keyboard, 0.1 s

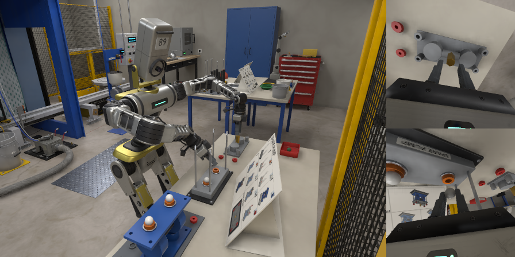R 94 599 1019, 64 77 10, -15 0 99, 23. L 267 587 1344, 0 100 0, 45 0 89, 36. Base. Camera 696, 0 39 92, 100 1 0

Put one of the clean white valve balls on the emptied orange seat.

R> d2 f2 x6 L> z9
